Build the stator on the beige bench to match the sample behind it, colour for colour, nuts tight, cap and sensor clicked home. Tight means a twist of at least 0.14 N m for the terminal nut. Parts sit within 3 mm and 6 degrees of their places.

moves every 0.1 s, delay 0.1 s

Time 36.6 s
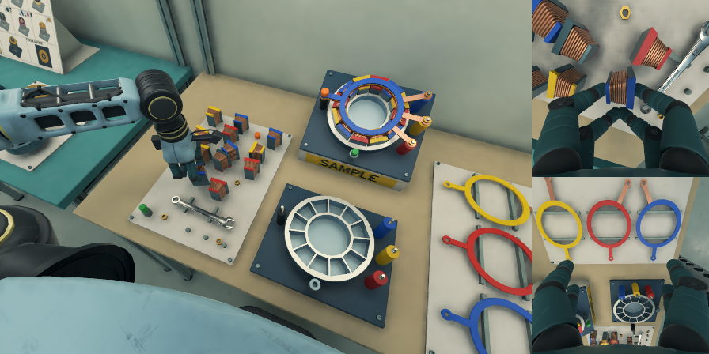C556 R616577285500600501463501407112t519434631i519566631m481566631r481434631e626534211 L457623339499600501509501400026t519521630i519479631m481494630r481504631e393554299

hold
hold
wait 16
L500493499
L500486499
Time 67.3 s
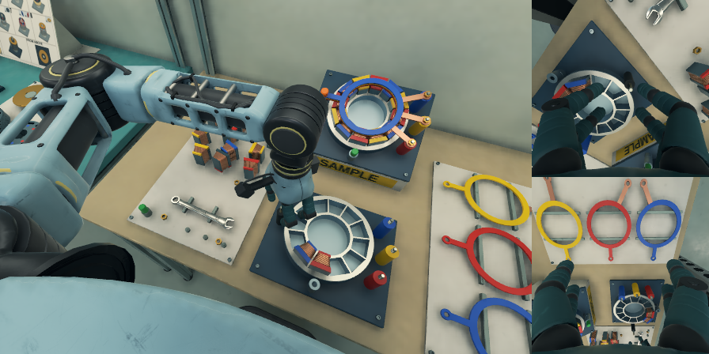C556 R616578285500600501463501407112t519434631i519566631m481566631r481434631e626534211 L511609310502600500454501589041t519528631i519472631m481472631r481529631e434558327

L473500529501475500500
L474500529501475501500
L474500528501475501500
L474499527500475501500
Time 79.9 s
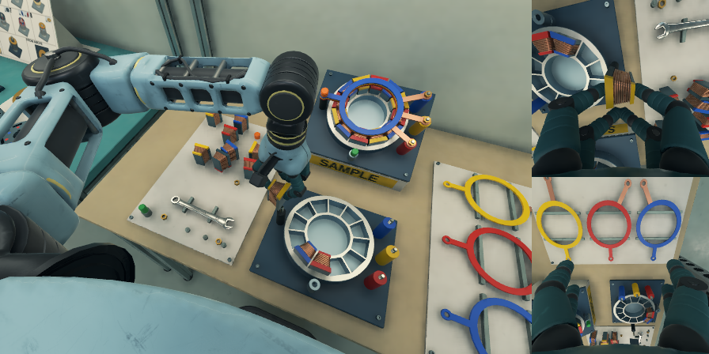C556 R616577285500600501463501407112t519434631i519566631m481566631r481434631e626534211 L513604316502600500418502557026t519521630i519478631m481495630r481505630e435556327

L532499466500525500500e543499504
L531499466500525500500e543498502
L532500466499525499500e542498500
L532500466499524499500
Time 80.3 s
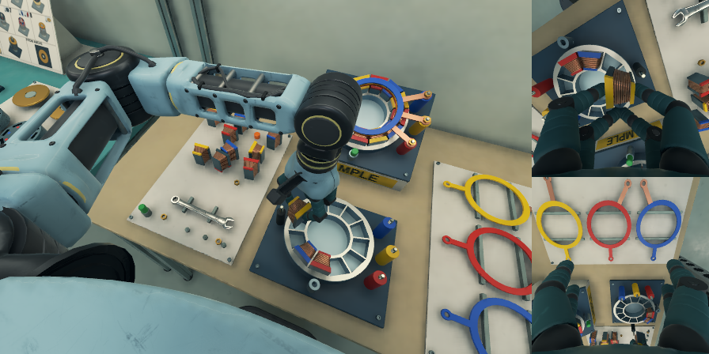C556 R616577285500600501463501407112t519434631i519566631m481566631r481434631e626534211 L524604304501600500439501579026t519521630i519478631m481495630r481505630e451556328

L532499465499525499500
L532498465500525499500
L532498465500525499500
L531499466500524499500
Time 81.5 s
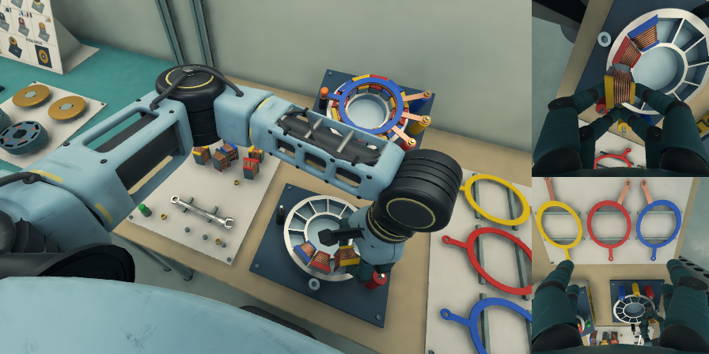C556 R615577285500600501463501407112t519434631i519566631m481566631r481434631e626534211 L544614284501600498486503599026t519521630i519479631m481495630r481505630e477560322

L498516499
hold
L499504500
hold
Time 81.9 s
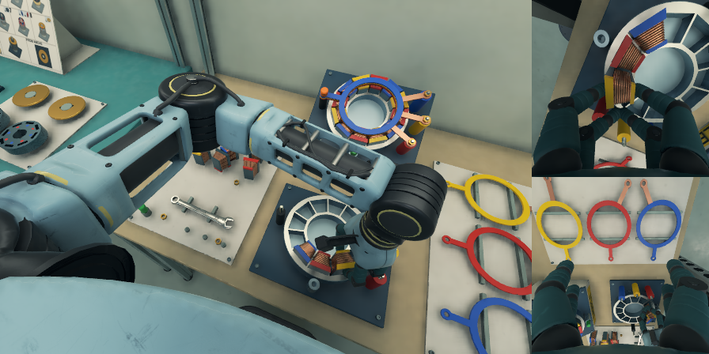C556 R615577285500600501463501407112t519434631i519566631m481566631r481434631e626534211 L544619284501600498486503599026t519521630i519479631m481495630r481505630e476562322

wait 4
L498498499
L497498500
hold
hold
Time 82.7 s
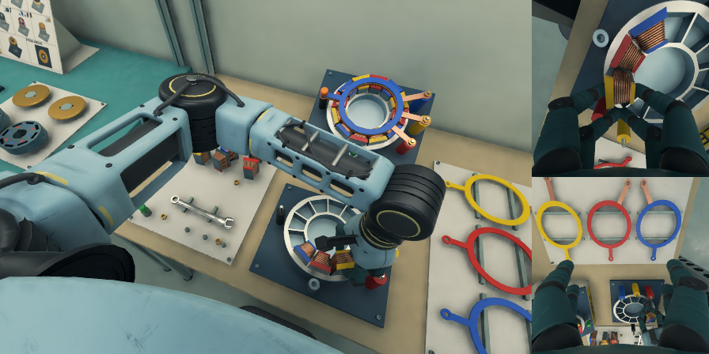C556 R615577285500600501463501407112t519434631i519566631m481566631r481434631e626534211 L544619284501600498486503599026t519521630i519479631m481495630r481505630e476562322

hold
hold
L499500499501500500500
L498501499
L498502499
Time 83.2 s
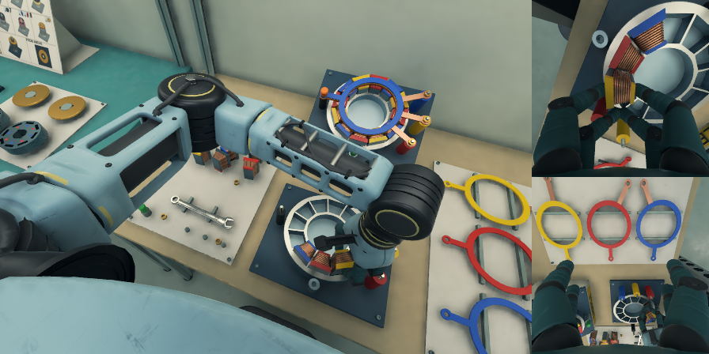C556 R615577285500600501463501407112t519434631i519566631m481566631r481434631e626534211 L544619284501600498486502599026t519521630i519479631m481495630r481505630e476562322

L498502499
L498503499
L499503499
L499502499
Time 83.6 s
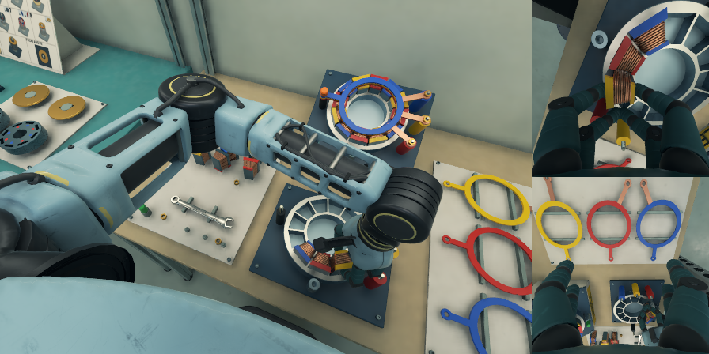C556 R615577285500600501463501407112t519434631i519566631m481566631r481434631e626534211 L543620284501600498486502599026t519521630i519479631m481495630r481505630e476563322

hold
hold
L498499499
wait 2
L499500500
L499502500
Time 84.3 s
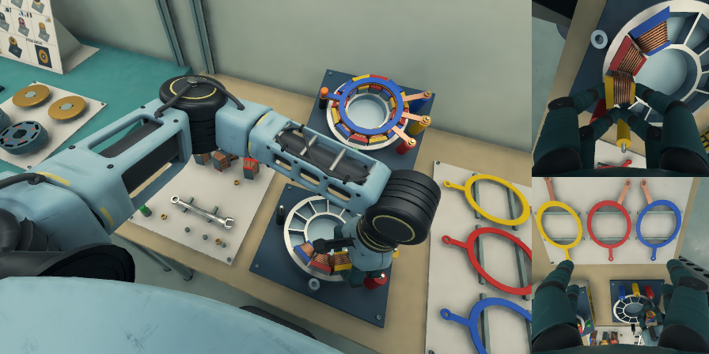C556 R615577285500600501463501407112t519434631i519566631m481566631r481434631e626534211 L543621284502600498486502599026t519521630i519479631m481495630r481505630e476563322

L499505499
L498507499
L498508499
L498508499
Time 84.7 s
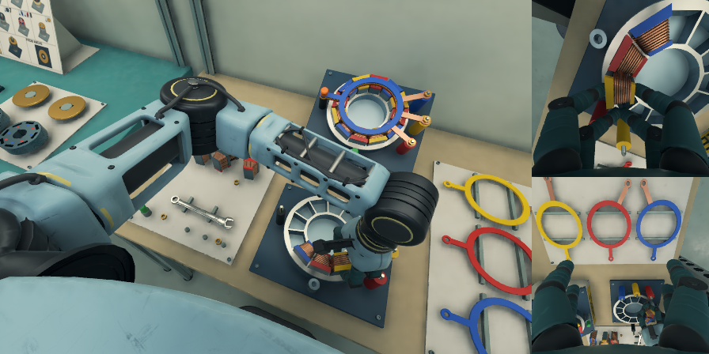C556 R615577285500600501463501407112t519434631i519566631m481566631r481434631e626534211 L543623284501600498486502599026t519521630i519479631m481495630r481505630e476564322

L499507500
L499505500
hold
hold
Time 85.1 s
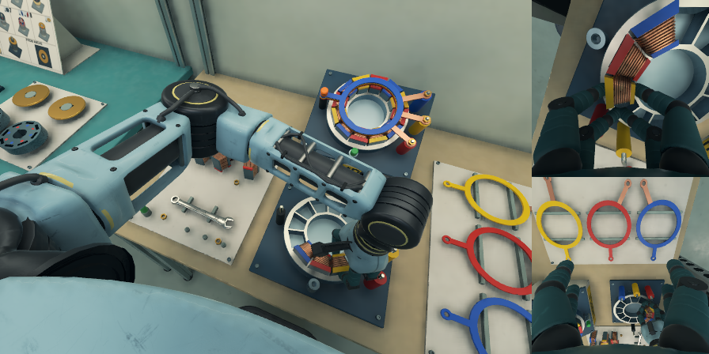C556 R615577285500600501463501407112t519434631i519566631m481566631r481434631e626534211 L544625284501600498486502599026t519521630i519479631m481495630r481505630e476565321

hold
L498499500
hold
hold
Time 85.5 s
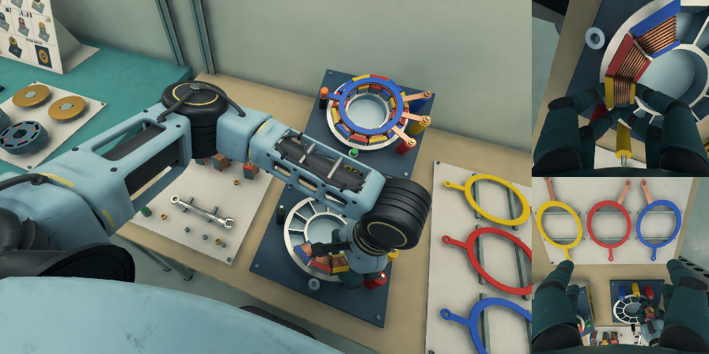C556 R615577285500600501463501407112t519434631i519566631m481566631r481434631e626534211 L543626284501600498486502599026t519521630i519479631m481495630r481505630e476565321

L499500500t500483494i500531485m500528482r500472482
Lt500494498i500511496m500510495r500490495
Lt500501500i500499500m500499500r500501500
Lt500503500i500497500m500497500r500503500
Lt500505500i500495500m500495500r500505500
Lt500512500i500489500m500479500r500521500
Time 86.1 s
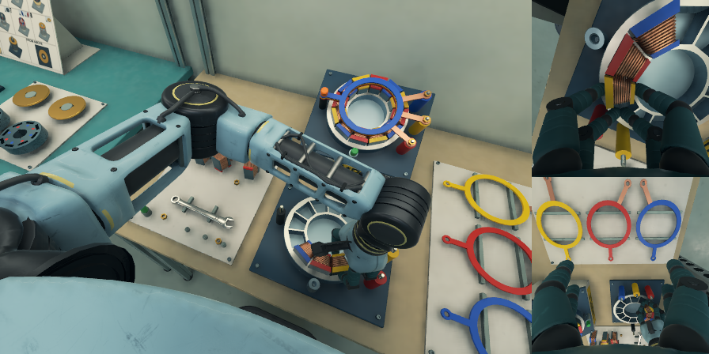C556 R615577286500600501463501407112t519434631i519566631m481566631r481434631e626534211 L544626285501600498486502599032t519523630i519476631m481493631r481508631e476565322

Lt500509501i500489500
Lt500503501i500496500
Lt500497501i500503501
Lt500496500i500505500
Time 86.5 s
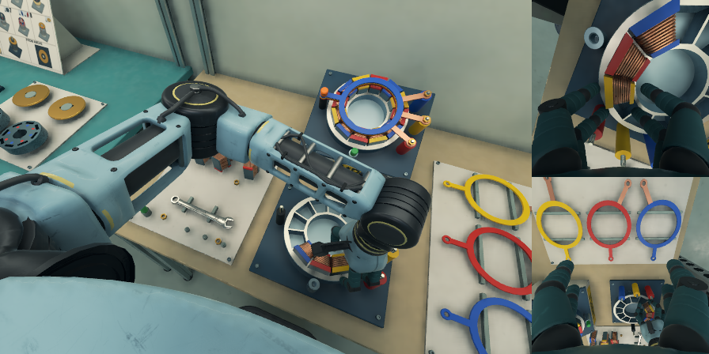C556 R615577285500600501463501407112t519434631i519566631m481566631r481434631e626534211 L544626285501600498486502599049t519532631i519467631m481474631r481526631e476565321

Lm500498500
Lm500499500r500501500
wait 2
L498493499
L498486499
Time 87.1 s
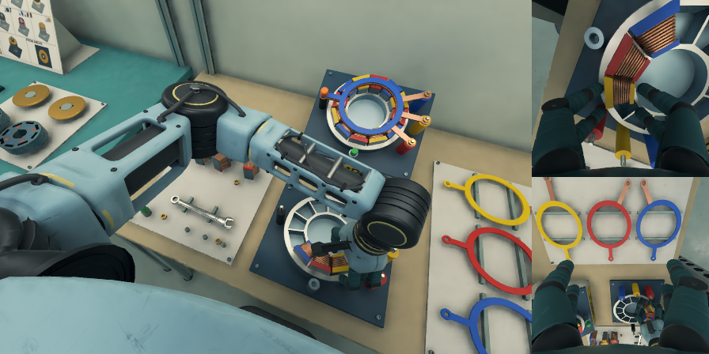C556 R615577285500600501463501407112t519434631i519566631m481566631r481434631e626534211 L544626285501600498486502599041t519529631i519471631m481472631r481528631e476565321

L498476499
L498469501500499500500
L495466507500494500500e496483506
L492466514499488500500e489483508
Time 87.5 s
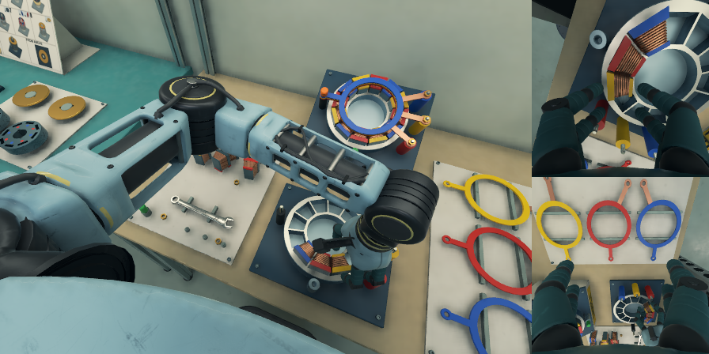C556 R615577285500600501463501407112t519434631i519566631m481566631r481434631e626534211 L543618285501600498486502599041t519529631i519471631m481472631r481528631e475561323

L489470521499482500500
L486475526499478500500
L485484528499476500500
L485491529499475500500
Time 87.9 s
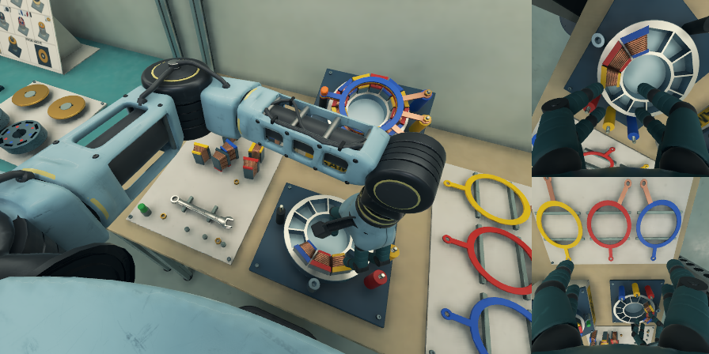C556 R615577285500600501463501407112t519434631i519566631m481566631r481434631e626534211 L540609291502600498468503595041t519529631i519471631m481472631r481528631e469557325

L485497529499475500500
L485499530499475499500
L485500530499475499500
L485500531499475499500
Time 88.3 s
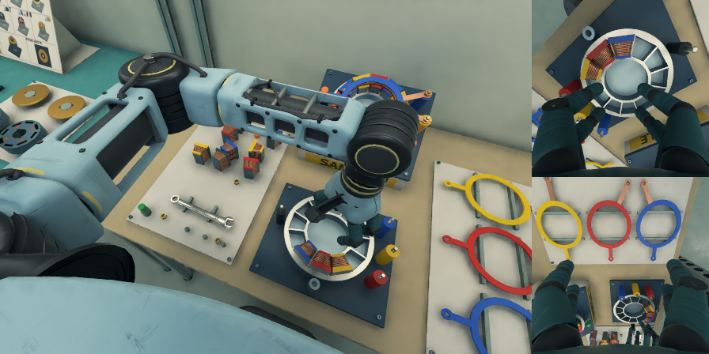C556 R615577285500600501463501407112t519434631i519566631m481566631r481434631e626534211 L536608300503600497443504582041t519529631i519471631m481472631r481528631e461558327

L485500531499475499500
L485499531499475499500
L486499531500475499500
L486499531500475499500
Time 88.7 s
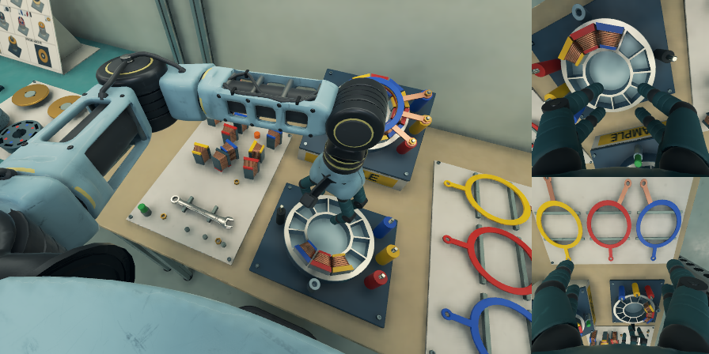C556 R616577285500600501463501407112t519434631i519566631m481566631r481434631e626534211 L532608310505600497423506564041t519529631i519471631m481472631r481528631e454558328

L485500531500475499500
L485500531499475499500
L484500530499474499500
L484500530500475499500e482496500
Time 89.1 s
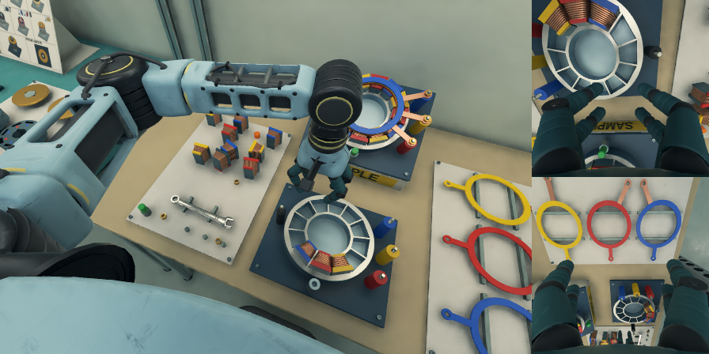C556 R616577285500600501463501407112t519434631i519566631m481566631r481434631e626534211 L528608320507600498409507541041t519529631i519471631m481472631r481528631e448558328

L484500530500475499500
L484499530500475499500i500499500m500499500r500501500
L484498530500475499500
L484499530500475499500
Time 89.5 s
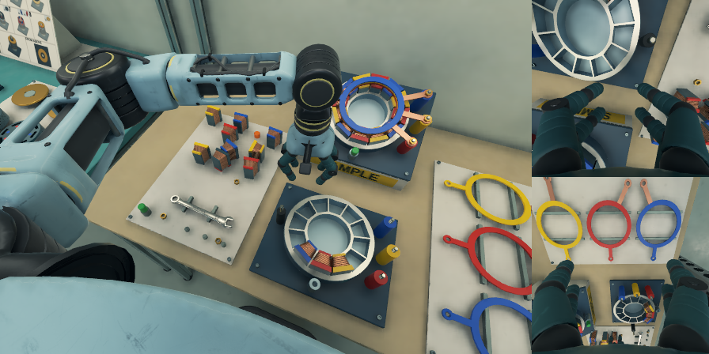C556 R616577285500600501463501407112t519434631i519566631m481566631r481434631e626534211 L524608329508600499402508518041t519529631i519471631m481472631r481528631e443557328

L484499530500475499500
L484500530501475499500
L484500530501475499500
L485500529501475499500
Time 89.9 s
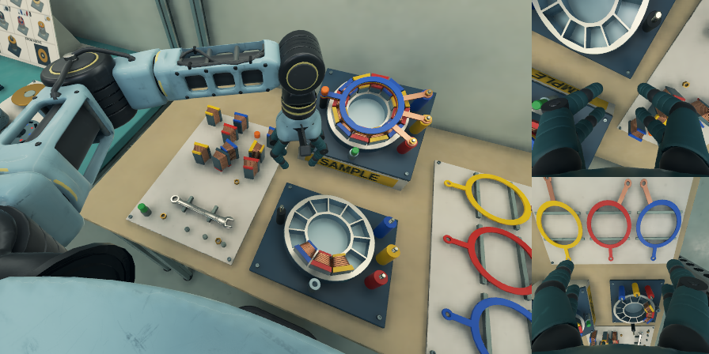C556 R616576285500600501463501407112t519434631i519566631m481566631r481434631e626534211 L520607338509600501401510491042t519529631i519471631m481471631r481529631e439557327

L485499529501475499500
L485499530501475499500
L485500530501475499500
L485500529501475498500t500501500
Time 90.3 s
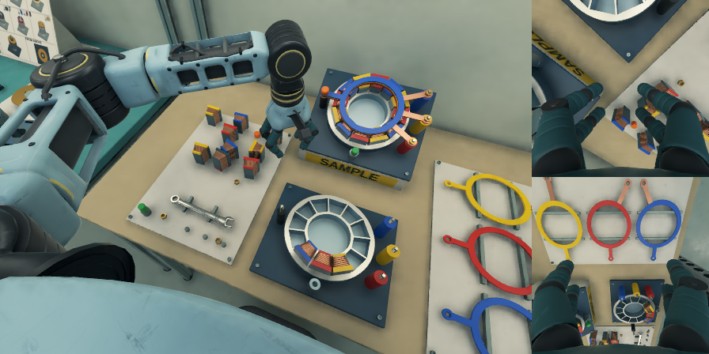C556 R616576285500600501463501407112t519434631i519566631m481566631r481434631e626534211 L515607349510599505408511462042t519529631i519471631m481471631r481529631e435557327

L485500529501475498500
L486500529501475499500
L486500530501475499500e499496500
L486500530501475499500
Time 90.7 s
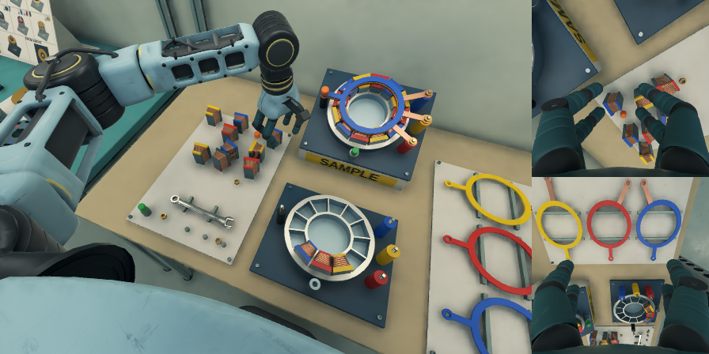C556 R616576285500600501463501407112t519434631i519566631m481566631r481434631e626534211 L511608359509599508422512439043t519529631i519471631m481471631r481529631e434557326

L486501530502476499500
L486505529502477499500
L487511526502480499500
L489517523501483500500
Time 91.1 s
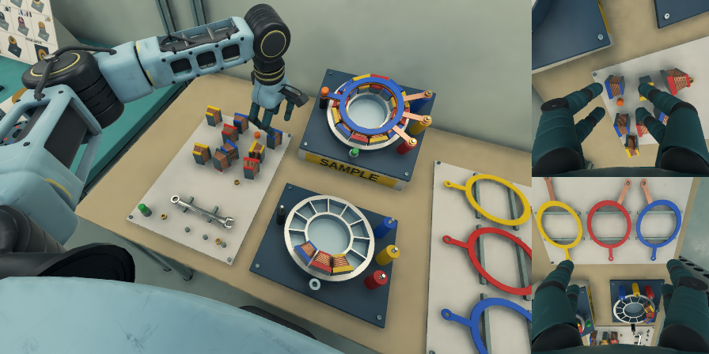C556 R616577285500600501463501407112t519434631i519566631m481566631r481434631e626534211 L507609368508599511440514421043t519530631i519471631m481471631r481529631e434557327

L491518518501488500500
L493515513501491500500
L496509507
hold
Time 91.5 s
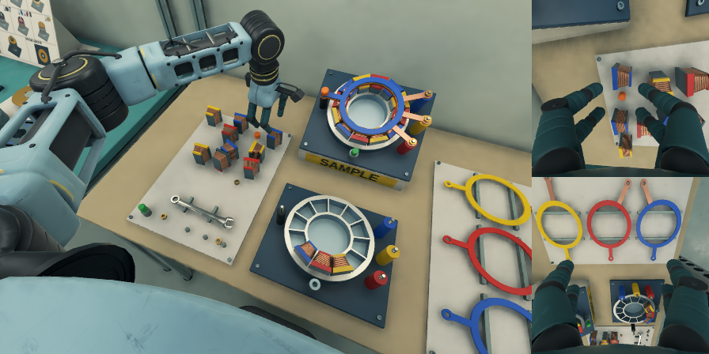C556 R616577285500600501463501407112t519434631i519566631m481566631r481434631e626534210 L504614374506599513452514414043t519530631i519471631m481471631r481529631e435559326

hold
L499500499
hold
hold
L499504499
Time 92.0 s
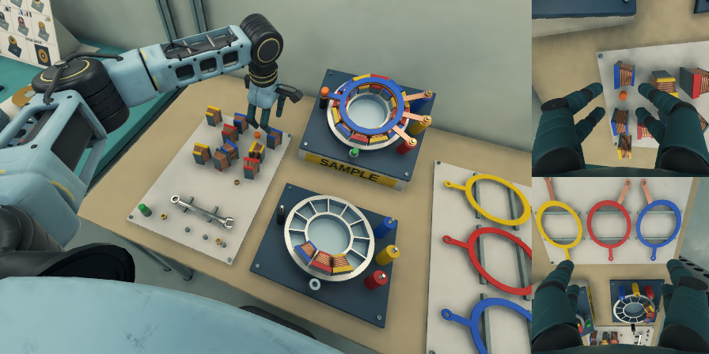C556 R616577285500600501463501407112t519434631i519566631m481566631r481434631e626534211 L504615375506599513453515413043t519530631i519471631m481471631r481529631e435559326

L499509499
L499515499
L498518499
L499519499
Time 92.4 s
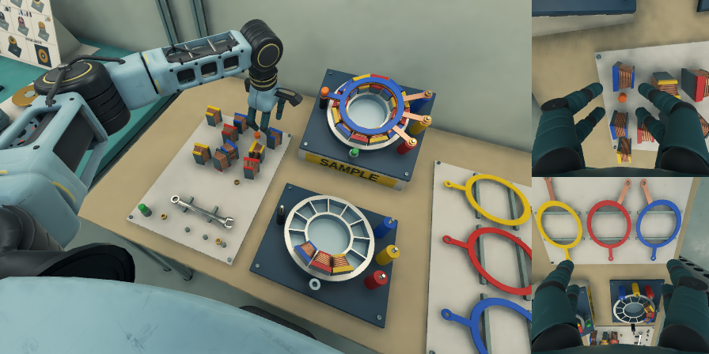C556 R616577285500600501463501407112t519434631i519566631m481566631r481434631e626534211 L504618375506599513453514413043t519530631i519471631m481471631r481529631e435560326

L499519499
L499518498
L499517498
L499515498
